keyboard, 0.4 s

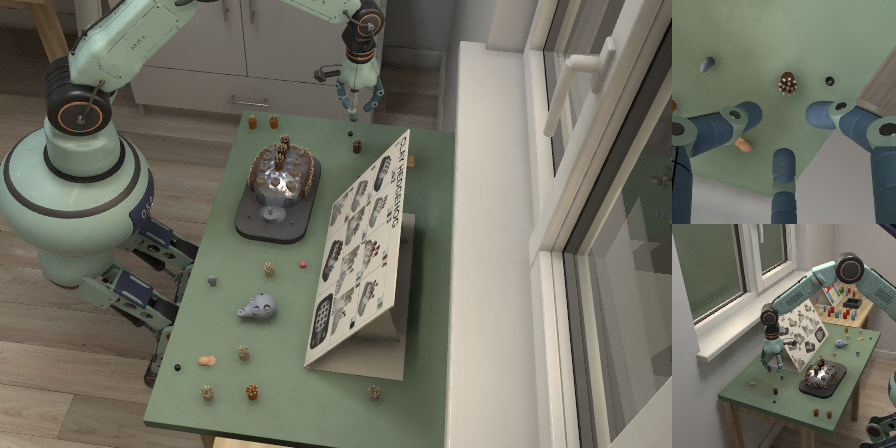R 70 1063 1200, 0 100 0, 21 0 98, 36, tips 0 -26 146, 23 13 146, -22 13 146. Base. Camera 1210, 2 78 63, 100 -2 0

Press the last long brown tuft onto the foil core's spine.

> d8 f58 w7
